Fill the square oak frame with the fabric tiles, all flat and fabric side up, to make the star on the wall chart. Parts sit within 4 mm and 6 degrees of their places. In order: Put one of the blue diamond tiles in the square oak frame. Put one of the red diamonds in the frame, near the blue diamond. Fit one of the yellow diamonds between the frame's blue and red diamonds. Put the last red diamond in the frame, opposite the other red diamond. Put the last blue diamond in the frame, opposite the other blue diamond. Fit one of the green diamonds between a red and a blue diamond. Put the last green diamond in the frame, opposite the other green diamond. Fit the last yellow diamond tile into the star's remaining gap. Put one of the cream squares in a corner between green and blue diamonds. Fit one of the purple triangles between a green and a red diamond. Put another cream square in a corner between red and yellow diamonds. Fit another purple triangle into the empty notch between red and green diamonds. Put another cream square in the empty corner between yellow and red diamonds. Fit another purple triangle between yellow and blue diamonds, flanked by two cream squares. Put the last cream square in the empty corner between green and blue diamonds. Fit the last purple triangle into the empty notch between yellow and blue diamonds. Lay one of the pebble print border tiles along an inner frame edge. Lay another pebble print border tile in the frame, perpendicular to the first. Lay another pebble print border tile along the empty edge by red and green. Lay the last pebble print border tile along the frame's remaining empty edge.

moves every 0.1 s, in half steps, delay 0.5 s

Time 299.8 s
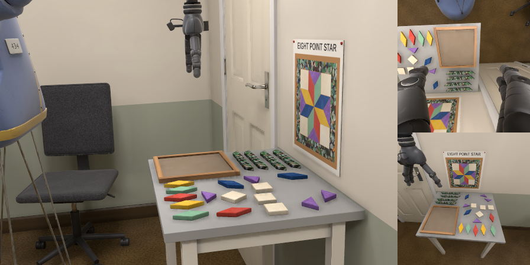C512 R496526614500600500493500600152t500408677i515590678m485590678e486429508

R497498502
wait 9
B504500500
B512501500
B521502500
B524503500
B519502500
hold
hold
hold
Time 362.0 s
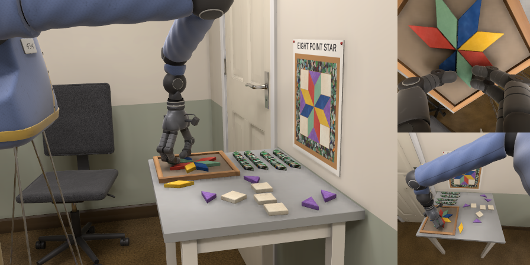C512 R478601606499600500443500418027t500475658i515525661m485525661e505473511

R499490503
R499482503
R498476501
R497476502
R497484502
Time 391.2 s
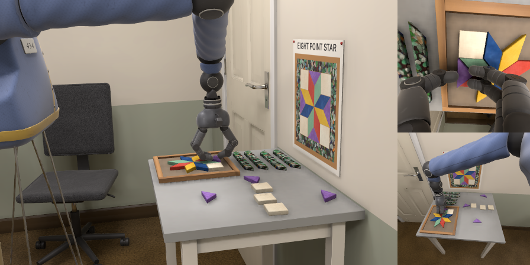C512 R509601606500600500401500484018t500478659i515519660m485518660e505473506

Rt500500499i500499500m500499500
Rt500498500i500502500m500502500
Rt500497500i500503500m500503500
Rt500496500i500505500m500506500
Rt500489500i500512500m500513500
Rt500490500i500512500m500512500
Ri500509500
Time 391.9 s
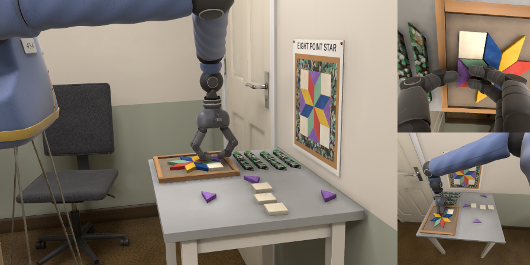C512 R509601606500600500401500484019t500478658i515519660m485519660e505473506

hold
hold
R498492501
R498484501
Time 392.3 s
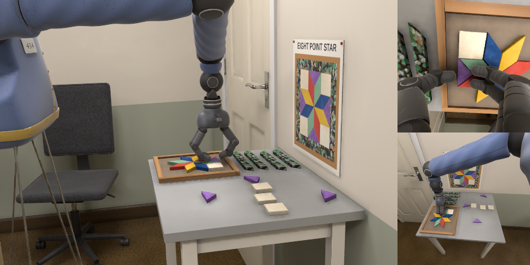C512 R509601606500600500401500484038t500468659i515529660m485529660e505473506

R499474494
R503466482e498476480
R514466457e496472454
R525472420498502501500e493478421
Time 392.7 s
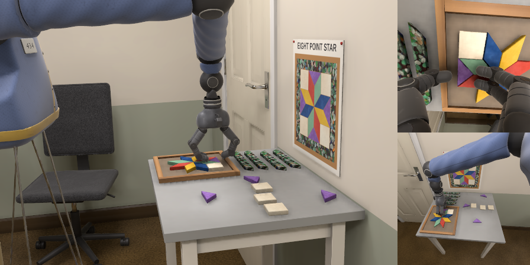C512 R509600606500600500401500484045t500465659i515533660m485533660e505473506

R534484396e489486402
R541494388e485494400
R542502387e481498397
R542504387500502500500e477498402
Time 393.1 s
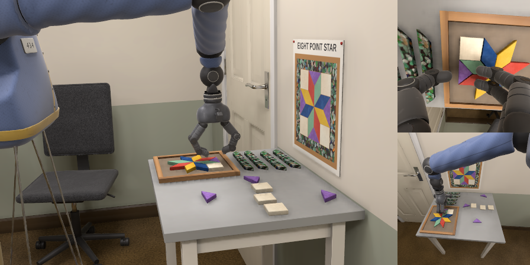C512 R511594601501600500401501484045t500465659i515533660m485533660e504468500

R542500387e474498404
R541496385e470498406
R542496382e468492414
R544498381498502501500
